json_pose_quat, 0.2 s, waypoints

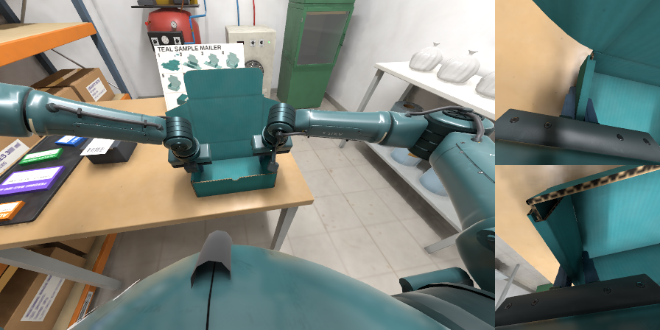R 507 -136 40, 39 2 -92, 0 100 2, 19. L 509 95 23, 37 0 -93, 0 -100 0, 9. Base. Camera 106 -12 434, 69 -11 -72, -15 -99 0
{"right": {"position": [0.507, -0.136, 0.040], "rotation": [0.199, 0.000, 0.980, 0.008], "gripper": 0.019}, "left": {"position": [0.509, 0.095, 0.023], "rotation": [0.001, 0.982, -0.001, 0.190], "gripper": 0.009}, "base": [0.000, 0.000, 0.000]}

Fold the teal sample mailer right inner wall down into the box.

{"right": {"position": [0.506, -0.142, 0.023], "rotation": [0.191, -0.001, 0.982, 0.001], "gripper": 0.007}, "left": {"position": [0.510, 0.094, 0.022], "rotation": [0.001, 0.982, -0.004, 0.190], "gripper": 0.000}}
